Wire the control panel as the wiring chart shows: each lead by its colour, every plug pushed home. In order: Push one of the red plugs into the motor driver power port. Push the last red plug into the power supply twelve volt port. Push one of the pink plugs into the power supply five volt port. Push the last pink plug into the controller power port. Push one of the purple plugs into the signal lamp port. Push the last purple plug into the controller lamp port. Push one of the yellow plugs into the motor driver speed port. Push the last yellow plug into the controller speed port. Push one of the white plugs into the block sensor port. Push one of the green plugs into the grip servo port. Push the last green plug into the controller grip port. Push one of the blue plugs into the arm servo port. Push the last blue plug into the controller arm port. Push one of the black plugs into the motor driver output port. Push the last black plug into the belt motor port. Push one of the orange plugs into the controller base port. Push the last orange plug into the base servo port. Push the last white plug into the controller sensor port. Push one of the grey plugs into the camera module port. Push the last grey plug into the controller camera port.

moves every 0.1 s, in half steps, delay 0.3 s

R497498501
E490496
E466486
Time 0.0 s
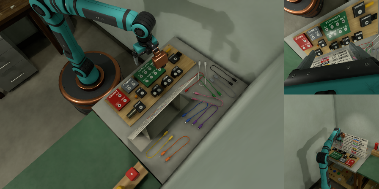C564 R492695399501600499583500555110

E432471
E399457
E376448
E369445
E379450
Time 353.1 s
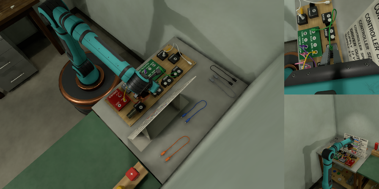C564 R507726376540582541572499431011

R500526503501500499500
R499516501
R499510501
hold
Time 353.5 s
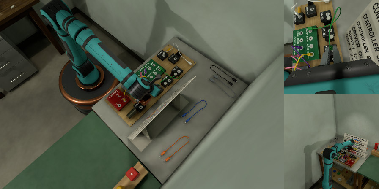C564 R508734377542579544573500431011

hold
hold
hold
R499502501
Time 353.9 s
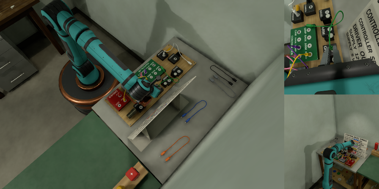C564 R508738377542579545573500431011

R499508501501500499500
R499512501
R499512501501500499500
R499508501
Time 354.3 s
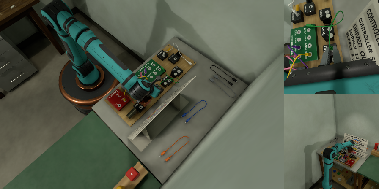C564 R508738377542579545573500431011

R499506501
R497504500
R497502500
R499502499
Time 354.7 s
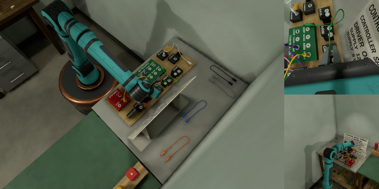C564 R509741377543578545573500431011

R500502500
hold
hold
hold
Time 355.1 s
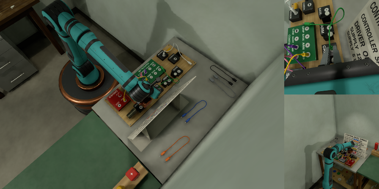C564 R509742377543578545573500431011

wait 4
R497500500
R497502500
R497504500
R499504501
R499506501
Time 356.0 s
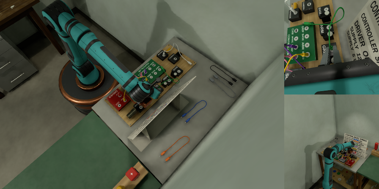C564 R509742377543578545573500431011

R499506501
R499506501
R499506501
R499508501
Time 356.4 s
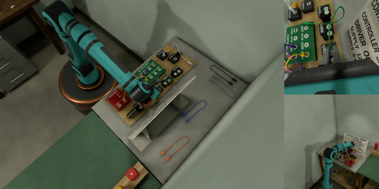C564 R509743377543578545573500431011

R499508501
R499510501
R499510501
R499512501
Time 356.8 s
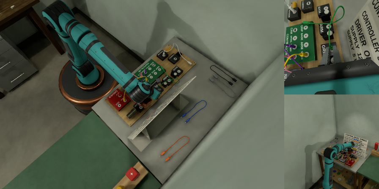C564 R509744377543578546573500431011

R499510501
hold
hold
hold
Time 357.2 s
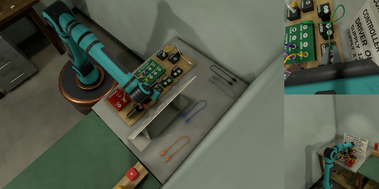C564 R509745377543578546573500431011

hold
hold
hold
hold
R499504501
R499502501
R499500501
R499498501
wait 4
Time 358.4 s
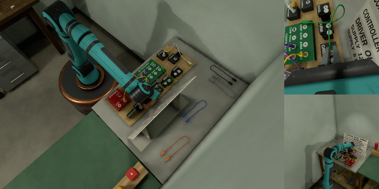C564 R509745377543578545573500431011

hold
hold
hold
hold
R499496501
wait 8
R499496501501500499514
R499496501501500499510
R497498500
hold
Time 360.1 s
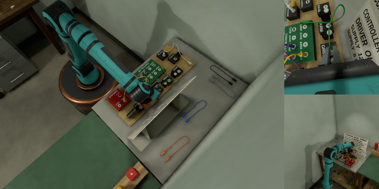C564 R509745377543578545573500431011

hold
hold
R497492500
R494486497
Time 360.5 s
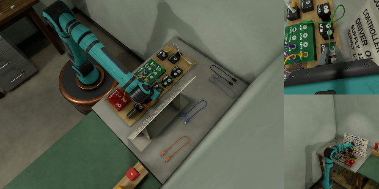C564 R509745377543578546573500431021

R492476494
R490468493
R489462491
R488460490
R488462490
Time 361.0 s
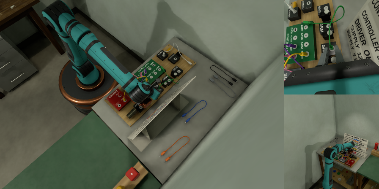C564 R508743376543578546573500431021

R489464491
R490472495
R493478496
hold
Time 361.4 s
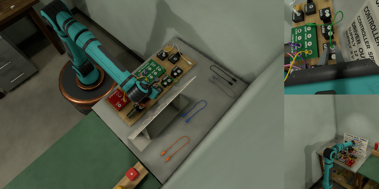C564 R506737374543578545573500431021

hold
hold
hold
hold
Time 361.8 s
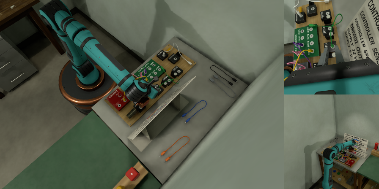C564 R505733373543578545573500431021

R497494503
R497490506
R497482511
R497478517497496500500
R494472522497490500500
R493466528494484500500
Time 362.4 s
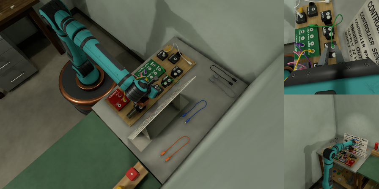C564 R505732374543578546573500431021

R493464531493478501500
R493466535490472501500
R497472538488466501500
R501478543488462501500
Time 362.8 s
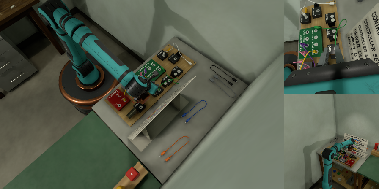C564 R505727378540579546577498436021

R507486548489460502500
R510490552489460501500
R510496555490460502500
R512498558488460503500
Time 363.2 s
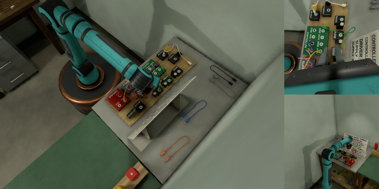C564 R505723385529583548589495455021

R512498557490460501500
R514498556490458500500
R514500554490458502500
R514504553490460503500
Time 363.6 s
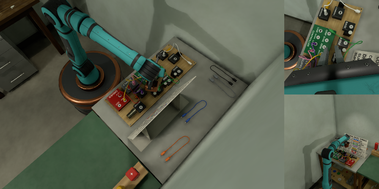C564 R507722394517586548597494476021

R514510547492460502500
R513516544492460502500
R513522539494460501500
R513526536493460503500
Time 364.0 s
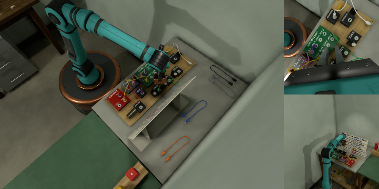C564 R510723404504589545600495502021

R512530531493464503500
R512534531495468503500
R510532527496476501500
R511532522497482501500
